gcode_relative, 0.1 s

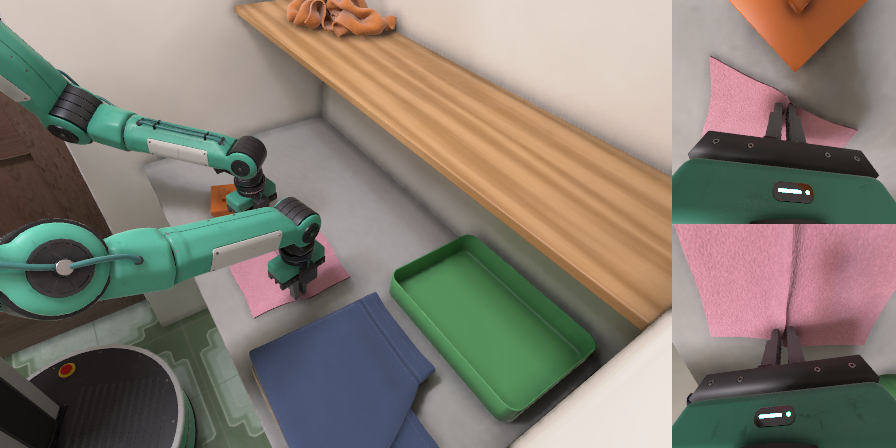R 643 26 16, 0 0 -100, 83 55 0, 10. L 559 234 16, -1 0 -100, 80 60 0, 7. Base. Camera 607 -471 716, 15 69 -70, 98 -17 5

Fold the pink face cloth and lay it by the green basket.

T1 G91 G1 X0.0 Y0.0 Z0.0 A0.0 B0.0 C0.0 S6.3
T2 G91 G1 X0.0 Y0.0 Z0.0 A0.0 B0.0 C0.0 S2.9
